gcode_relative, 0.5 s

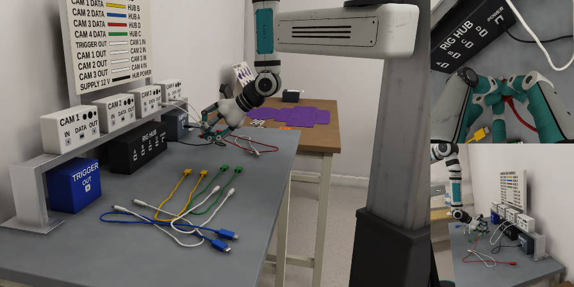R 532 189 94, 54 54 -65, -46 -46 -76, 15, tips 0 -12 140, 8 -3 139, 15 9 142, -14 9 142, -8 -3 139. Base. Camera -491 700 401, 85 -45 -29, -47 -88 0

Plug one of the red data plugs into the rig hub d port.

G91 G1 X71.8 Y75.0 Z-27.0 A1.8 B-1.8 C0.0 S0.5
